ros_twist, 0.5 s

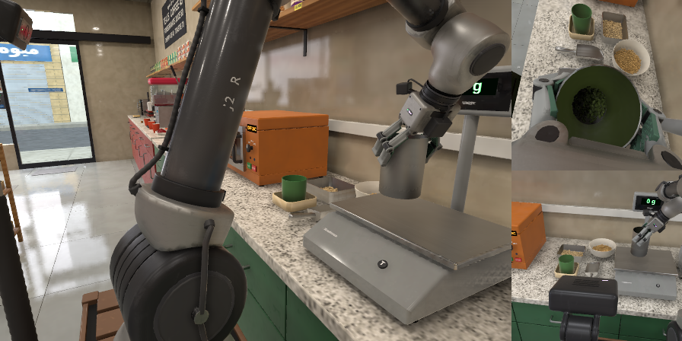R 788 67 1119, 14 56 -82, 97 -24 0, 87. Camera 215 -398 1255, 41 88 -25, 90 -43 -1

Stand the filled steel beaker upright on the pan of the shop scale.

twist: {linear: {x: 0.028, y: -0.074, z: -0.055}, angular: {x: 0.00, y: 0.00, z: -0.02}}
gripper: {position: 0.078}
